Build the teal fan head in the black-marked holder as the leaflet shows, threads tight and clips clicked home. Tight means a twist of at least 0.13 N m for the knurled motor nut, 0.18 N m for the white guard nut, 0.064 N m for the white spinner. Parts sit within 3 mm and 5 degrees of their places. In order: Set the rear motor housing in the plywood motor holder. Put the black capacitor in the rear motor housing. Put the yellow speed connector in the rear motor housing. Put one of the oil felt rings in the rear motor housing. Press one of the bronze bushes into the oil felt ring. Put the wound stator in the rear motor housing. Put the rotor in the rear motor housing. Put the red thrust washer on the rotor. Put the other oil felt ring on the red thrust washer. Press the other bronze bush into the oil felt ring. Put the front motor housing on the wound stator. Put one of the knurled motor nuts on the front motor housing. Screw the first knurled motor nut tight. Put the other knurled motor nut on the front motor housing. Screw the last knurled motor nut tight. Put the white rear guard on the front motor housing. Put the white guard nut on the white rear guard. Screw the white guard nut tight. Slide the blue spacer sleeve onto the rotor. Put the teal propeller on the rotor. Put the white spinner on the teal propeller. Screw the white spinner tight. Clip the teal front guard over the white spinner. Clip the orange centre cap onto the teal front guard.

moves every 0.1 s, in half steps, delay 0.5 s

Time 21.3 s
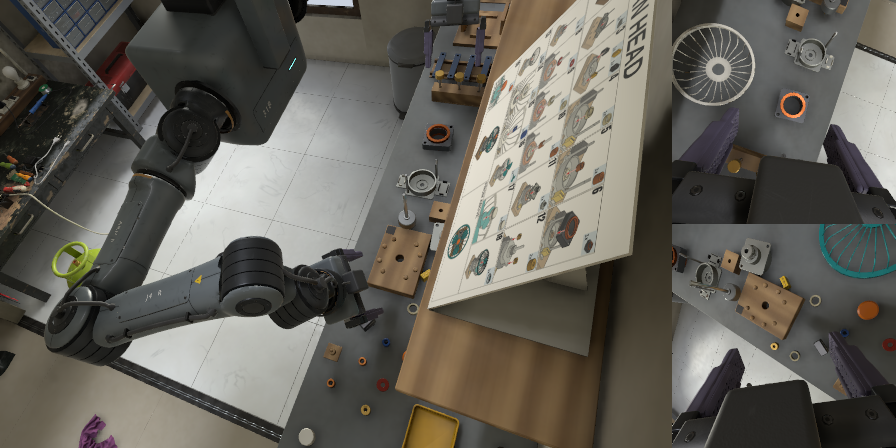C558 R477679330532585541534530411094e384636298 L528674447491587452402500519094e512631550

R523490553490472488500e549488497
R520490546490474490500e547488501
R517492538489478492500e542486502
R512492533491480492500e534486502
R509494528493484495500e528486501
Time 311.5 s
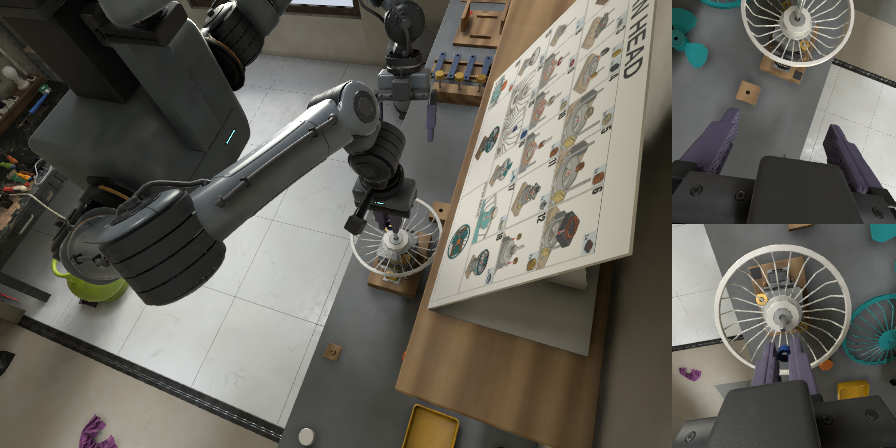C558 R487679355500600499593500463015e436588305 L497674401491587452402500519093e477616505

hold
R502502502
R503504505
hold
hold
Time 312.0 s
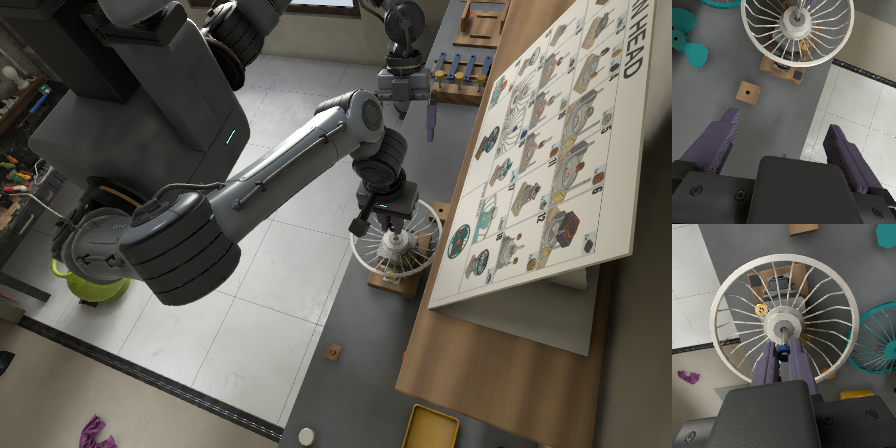C558 R487683355500600500593500463015e437590304 L497674401491587452402500519093e477616505

hold
R500504500
R500506500
R500510500
R502512500
R502508500
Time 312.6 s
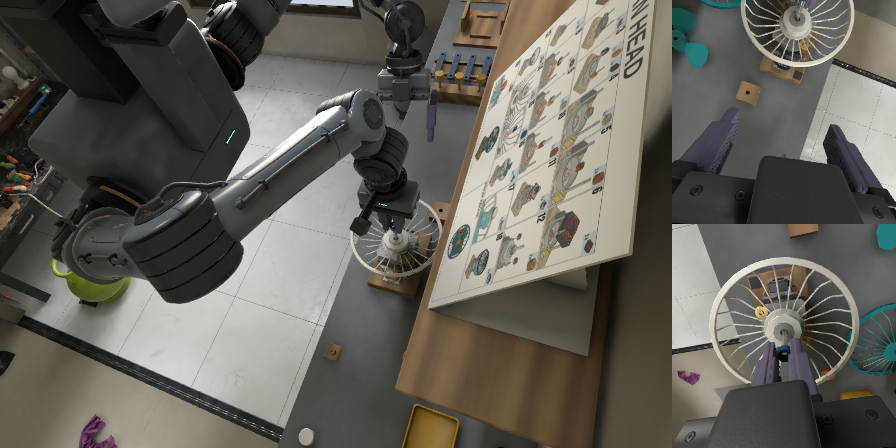C558 R488683356500600500593500463015e438591305 L497674401491587452402500519093e477616505

R500504500
hold
hold
R500506500
R502516500
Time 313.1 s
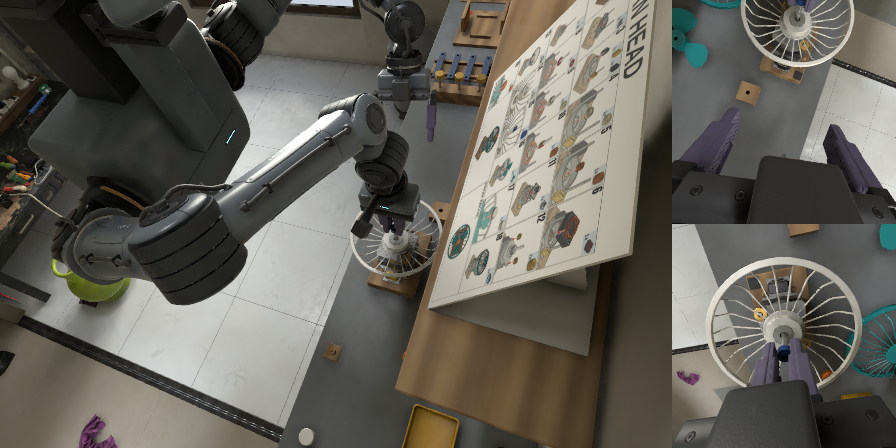C558 R488686356500600500593500463015e439592305 L497674401491587452402500519093e477616505

R500520500
R498520500
R498520498
R500522498
R500520500
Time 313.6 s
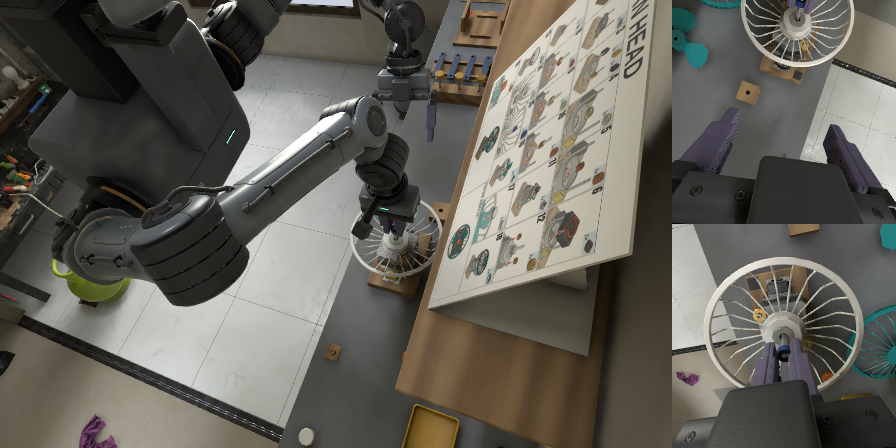C558 R488688356500600500593500463015e439593305 L497674401491587452402500519093e477616505

R498518502
R498512502
hold
R500500500
hold
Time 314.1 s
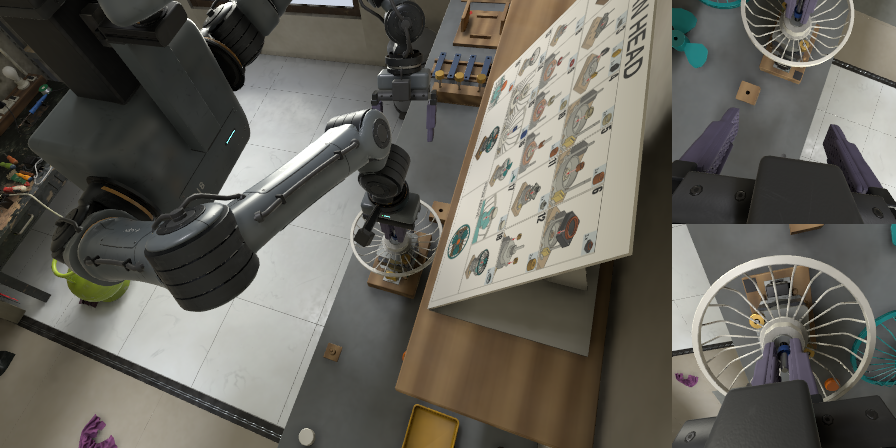C558 R488693356500600500593500463015e441597304 L497674401491587452402500519093e477616505

R500500500500500500515
R500500500500500500508
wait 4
R500496500e497492504
R500480500e491482504
R500460500
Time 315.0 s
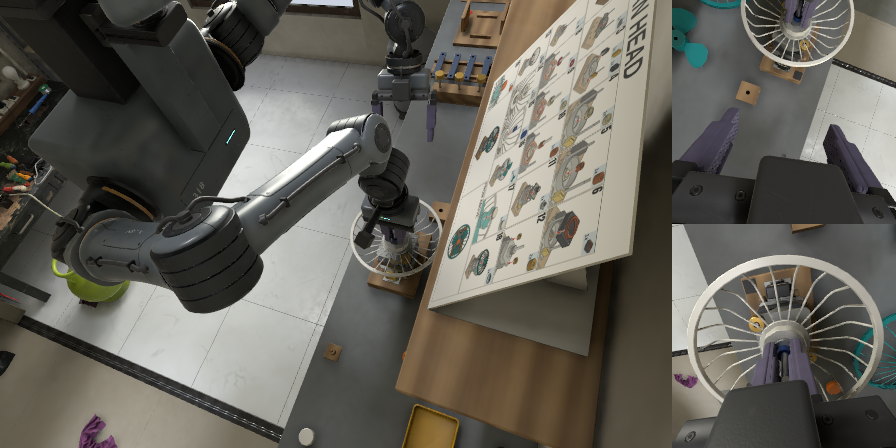C558 R488695356500600500593500463023e441597304 L497674401491587452402500519093e477616505

R502444500
R499438496
R490450480505502497500
R477464461511504494500
R461474434518504489500e427500389
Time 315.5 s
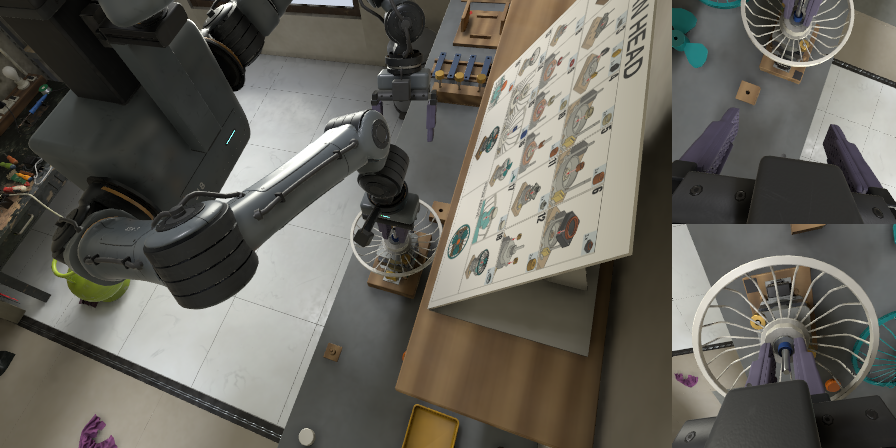C558 R488690356500600500593500463023e440594305 L497674401491587452402500519093e477616505

R450478418525504486540e399512363
R445484411529506485540e379530364
R446486409529508485540
R448488409531510485540
R451492414533514488540
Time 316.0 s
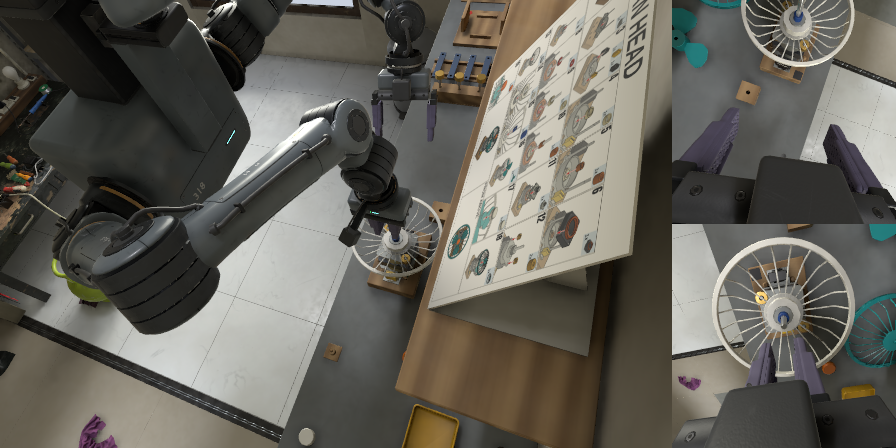C558 R483678347506599508592497461023e428589290 L497674401491587452402500519093e477616505

R456498431528514491540
R466500453521510494532
R484502477511506498500
hold
R500500500
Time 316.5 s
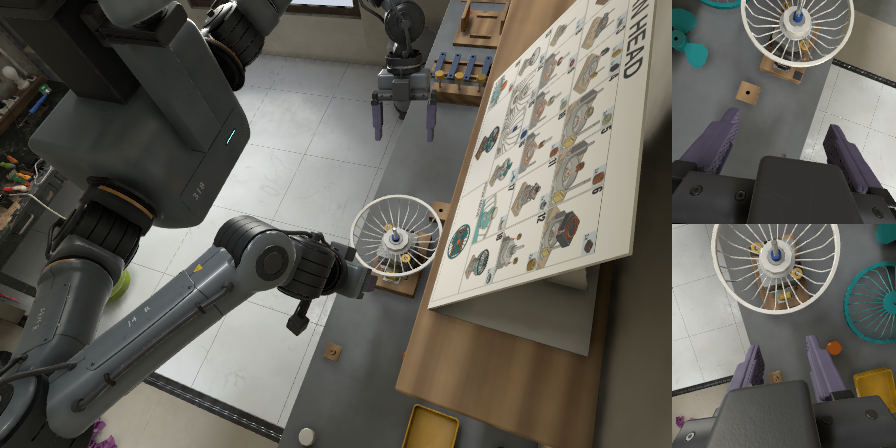C558 R468674322522591535588497452062e390604257 L497674401491587452402500519093e477616505

hold
hold
hold
hold
L519514483501516482460
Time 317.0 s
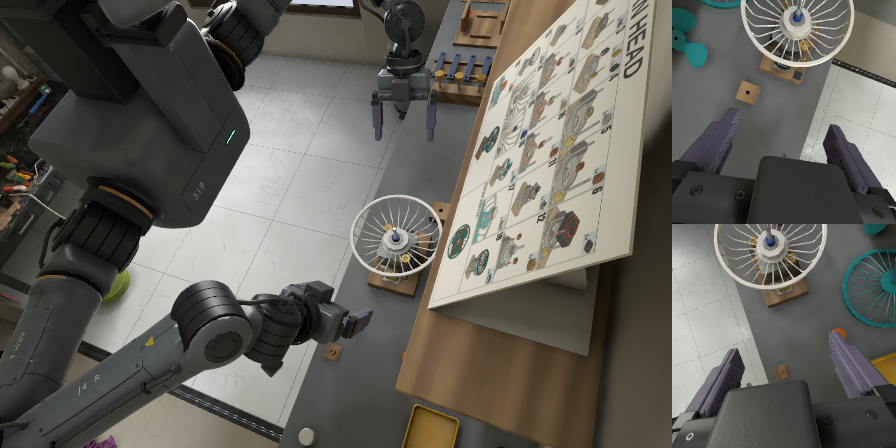C558 R464674316527587542585500448094e378612253 L497674401491587452402500519093e477616505

L539532465501534464500
L556546449502548447500e534484449
L570556440506558436500
L577558435509562430500
L578558433513564429500
L576556433519564430500
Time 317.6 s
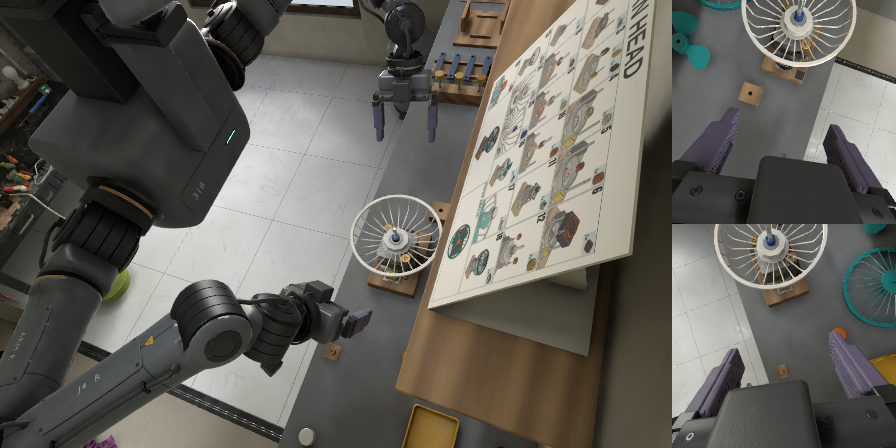C558 R463674316526587542585500447094e378612253 L500677398495588453405509528093e480615501

L572556430525562431500e538500407
L570554430529560432500e531496400
Re498494502 L572554432533560433500
L573554434537558434500
L571550434538554436500
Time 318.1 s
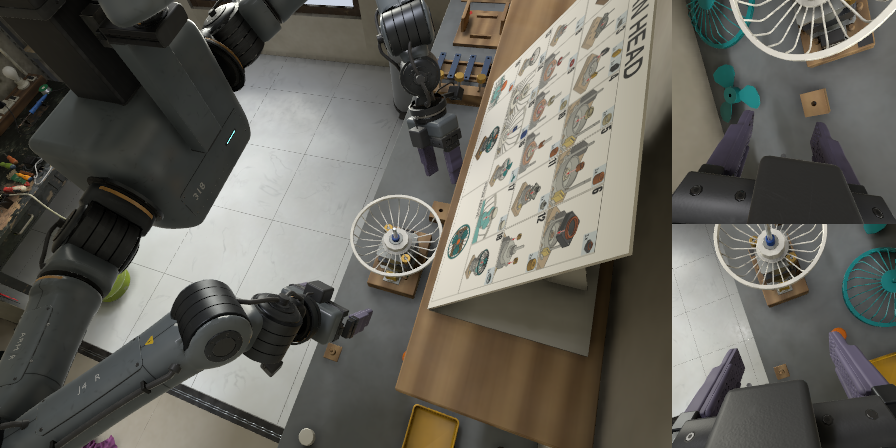C558 R463674316526587542585500447094e378612253 L520692381522587456456549575053e492614481

L559540446534542447500e509530418
L543530465527530462500e504528446
L523516484514516480500e501514474
L509504498503504492500e501506494
L502500500500500498500
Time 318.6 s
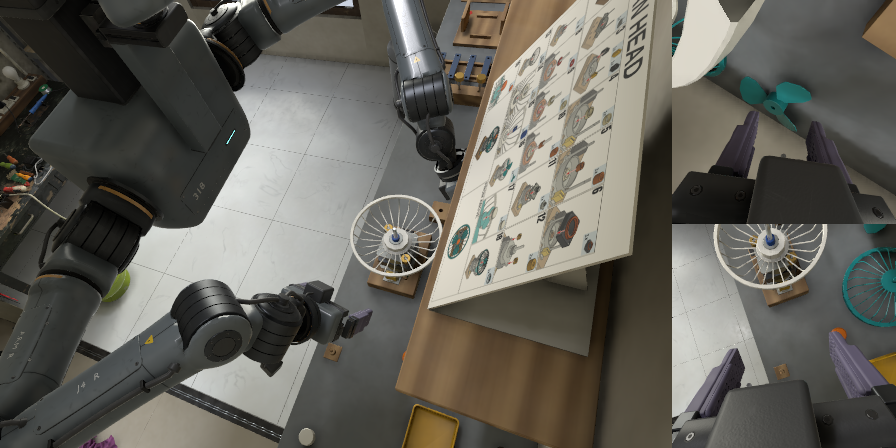C558 R463674316526587542585500447094e377611253 L539707361551577460533525591053e499616452

hold
L502502498
L514516492e503522492
L525532484e504542489
L528536481e503546486
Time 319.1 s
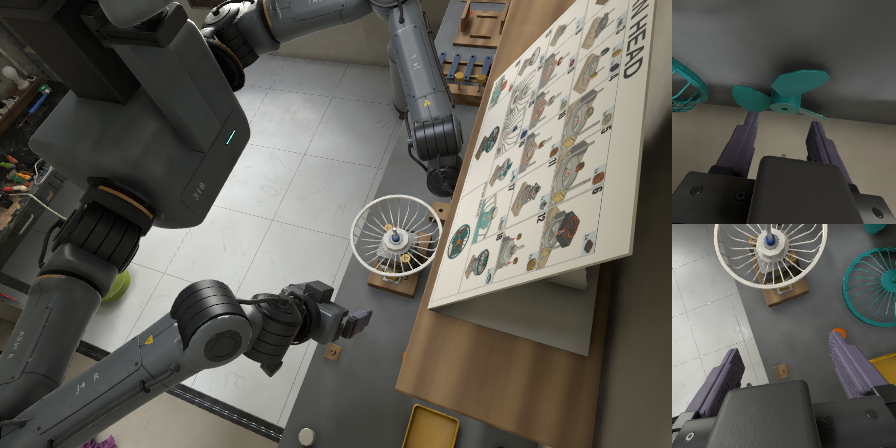C558 R463674316526587542585500447094e377610253 L547712355561570462553500585053e499620444

L526528482e501534482
L516516491e501514484
Le501502492
R500500500
L500500502500500500460
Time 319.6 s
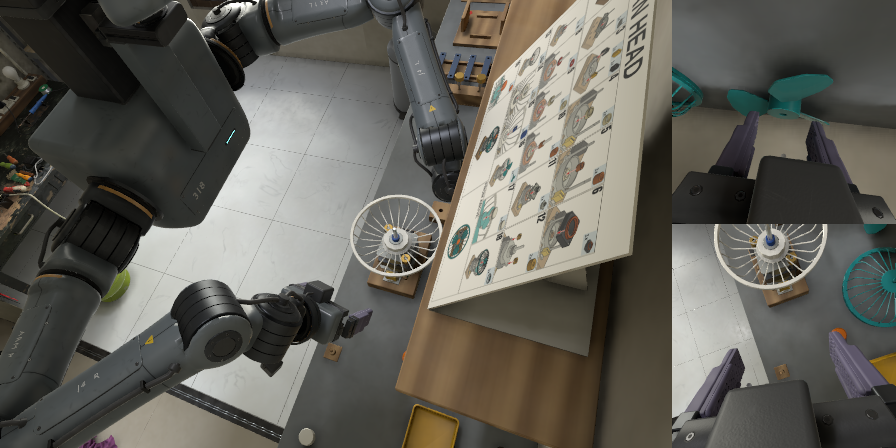C558 R463674316526587542585500447094e377611253 L551717352561570462553500585053e500628442

L500500500500500500460
L500500500500500500460
hold
hold
L500500500500500500460
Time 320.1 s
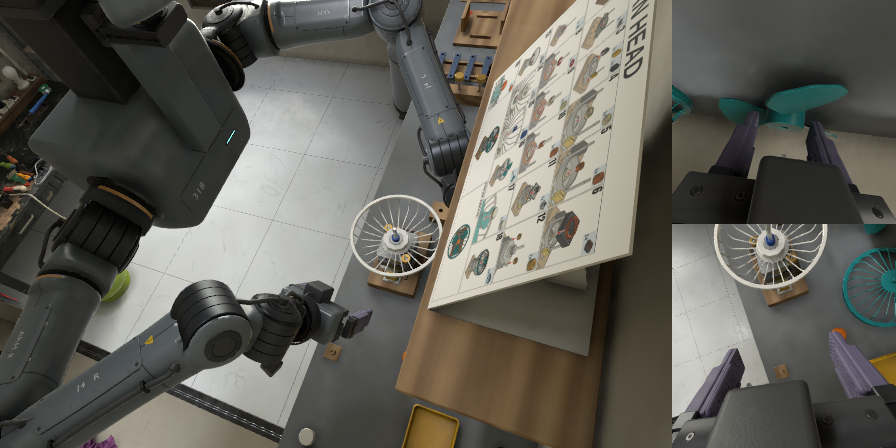C558 R463674316526587542585500447094e377611253 L554720350561570462553500585053e500629440

hold
hold
L493482505
L483464513
L471454537
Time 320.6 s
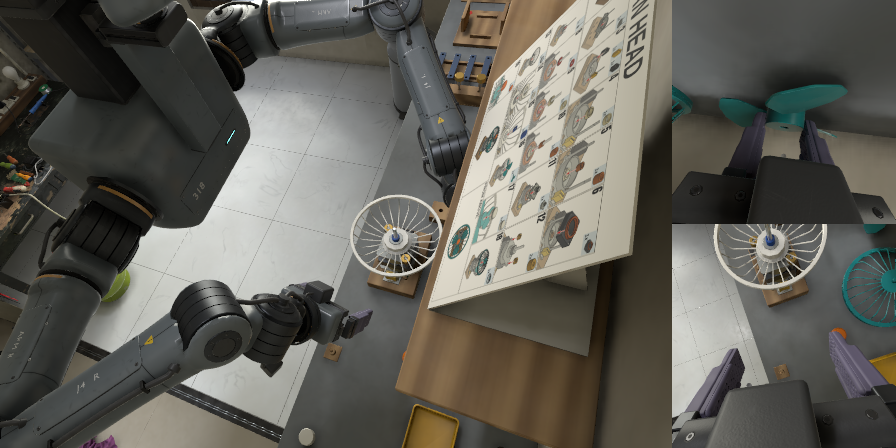C558 R463674316526587542585500447094e377611253 L554720350561570462553500585039e500629440

L456454559
L444454573
L435454577500500502500
L433450575e480458586
L436442570500500502500e476456577
L438430551498502502500e473456566
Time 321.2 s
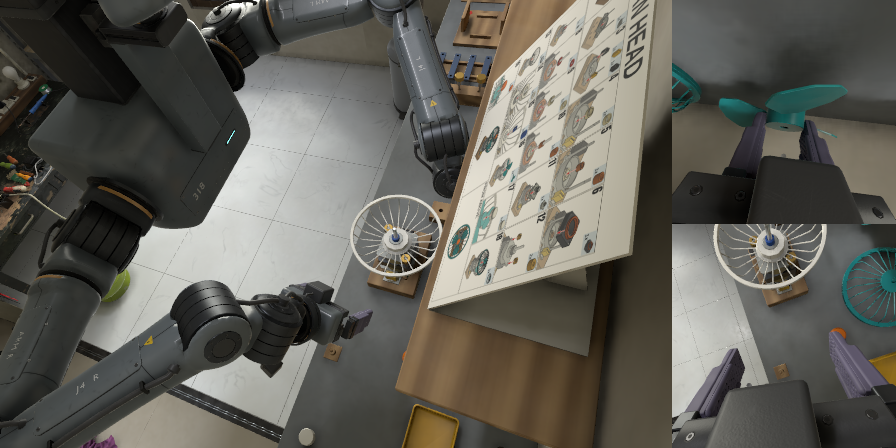C558 R463674316526587542585500447094e377611253 L547711358561570462553500585039e500622450

L439416531498502502500e473452548
L441406501497502504500e475440512
L442404471497502504500
L439416446500502502500
L431436432500504500500
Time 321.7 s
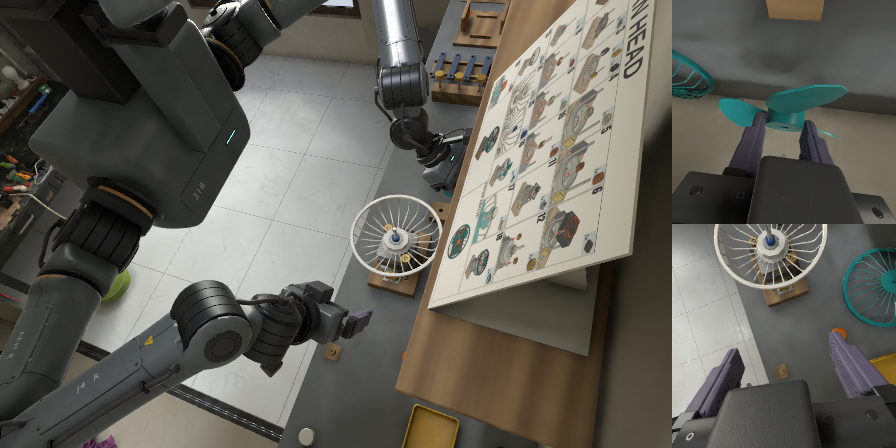C558 R463674316526587542585500447094e377611253 L529695377560570460554502584039e494611473

L420462428502504498500
L408486434504504499500e483448385
L407506442505504497500e478458380
L415520452505504497500e476474386
L445530469e487494418
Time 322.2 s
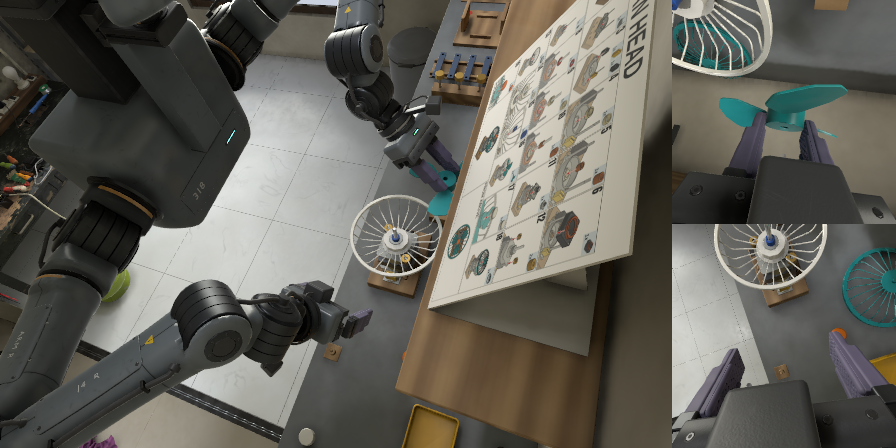C558 R463674316526587542585500447094e377611253 L511672368557570457556505583039e490595465

L476534487
L494524497500502500500
hold
hold
hold
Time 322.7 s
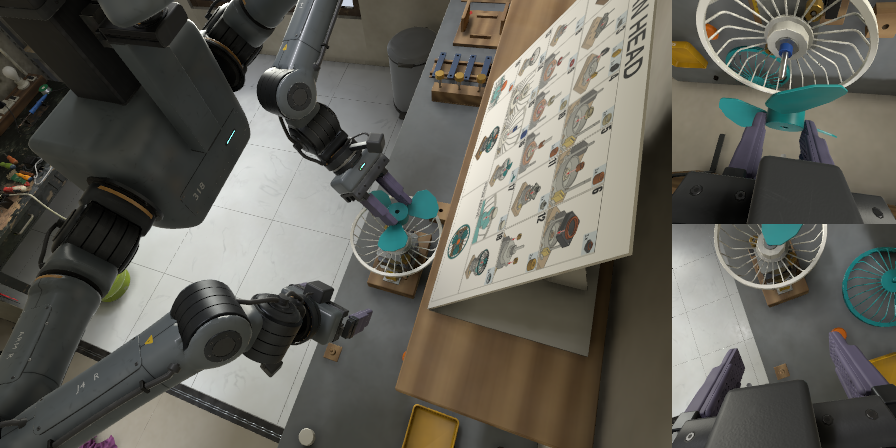C558 R463674316526587542585500447094e377611253 L489674354558570458559500581039e485586435

L502510500502500500500
L502520500
L502520500
L502516502
hold
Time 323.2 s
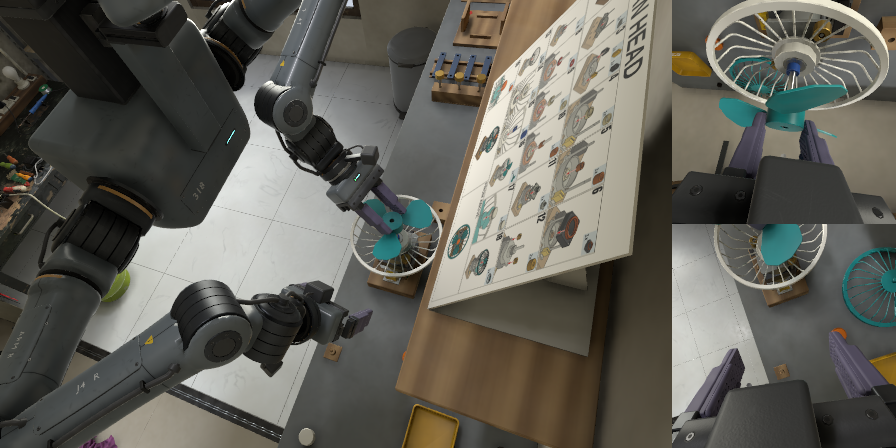C558 R463674316526587542585500447094e377611253 L488677354557570457559500581039e485588433

L500502500
hold
hold
L500508500
L502518500
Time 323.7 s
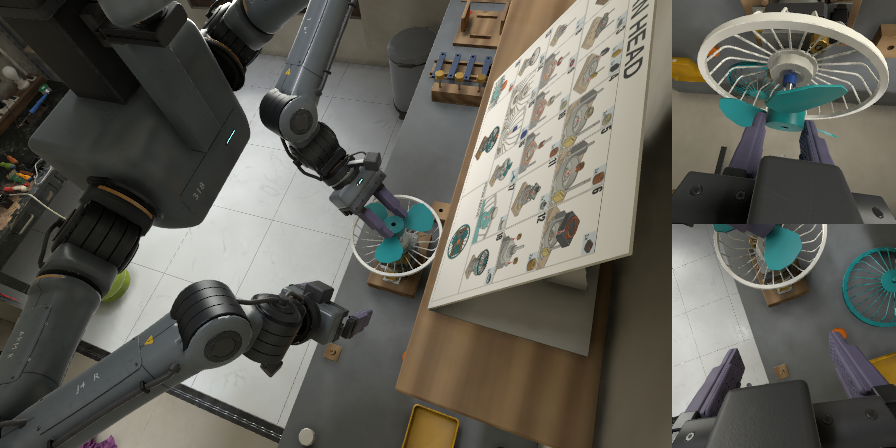C558 R463674316526587542585500447094e377611253 L489681354557570458559500581039e487590431

L502520498
L502518498
L500518500
L500516500
L500510500
hold
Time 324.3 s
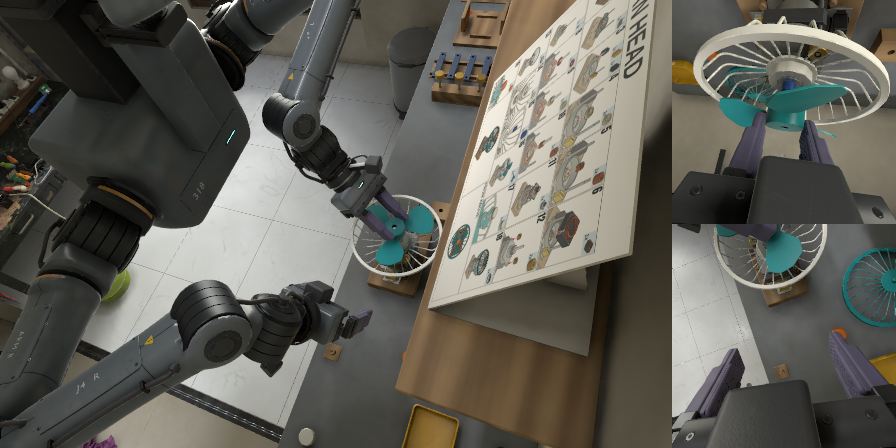C558 R463674316526587542585500447094e377611253 L489684354557570458559500581039e487592430

hold
hold
L500500500500500500514
L500500500500500500509
hold
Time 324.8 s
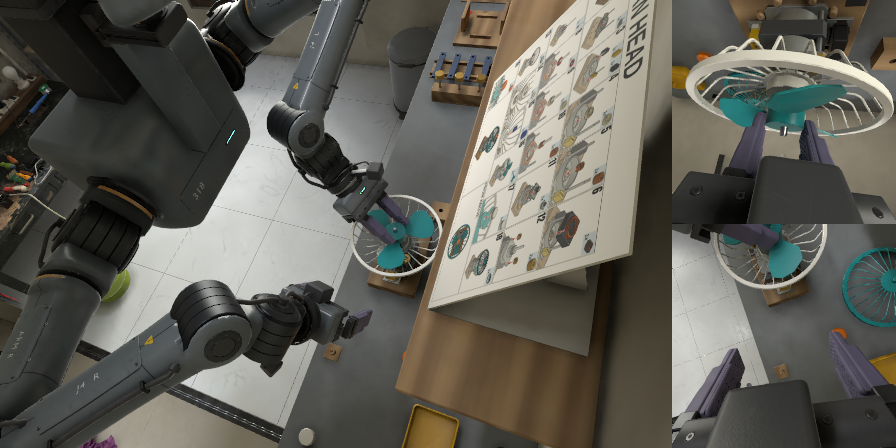C558 R463674316526587542585500447094e377611253 L489688354557570458559500581039e488595429

hold
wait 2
L500488500
L500468500
L500456502500498502500e488470522
L499454504497496506500e489470528
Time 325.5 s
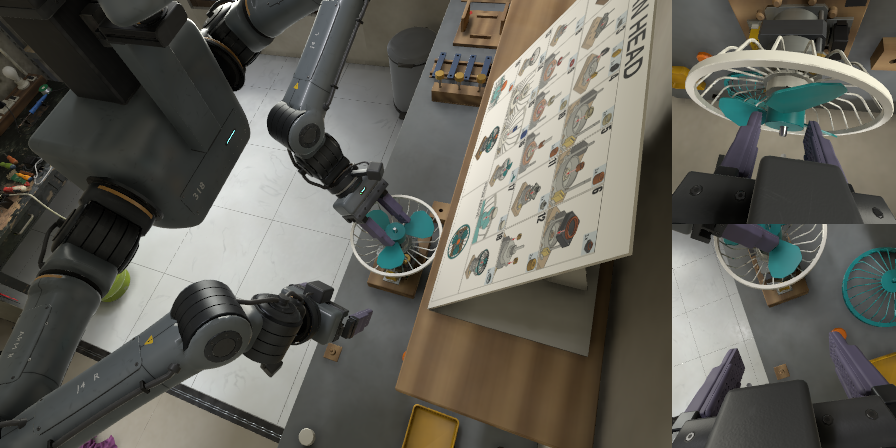C558 R463674316526587542585500447094e377611253 L489688354557570458559500581048e488595429

L501458514489486516500
L505462529475470534500
L508464542466456551540
L511466551465448559540
L512468553466444561540e501528626
